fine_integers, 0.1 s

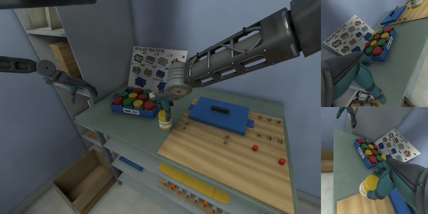R 208 -233 158, 0 0 -100, 85 53 0, 47, tips 15 15 125, 24 78 125, 7 77 125, -10 42 56. L 303 246 114, 0 0 -100, -71 71 0, 96, tips 15 12 123, 21 -106 124, 4 -106 125, -13 -107 122. Base. Camera -242 -350 532, 77 23 -59, 26 -97 -5
20757,-23297,15845,15277,27423,-20,4727,1527,1520,12456,2417,7761,12540,662,7734,12499,-992,4222,5617,30309,24597,11389,-12038,29002,45,9600,1505,1199,12309,2110,-10567,12423,397,-10621,12530,-1254,-10690,12154,0,0,0

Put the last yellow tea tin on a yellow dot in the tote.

23789,-20083,15845,15038,27556,-20,3261,1629,3052,12255,2355,6961,12457,654,7033,12316,-987,4144,5662,30288,24607,11384,-12038,29009,37,9600,1504,1197,12309,2111,-10565,12424,396,-10618,12530,-1255,-10691,12154,-3,4,3
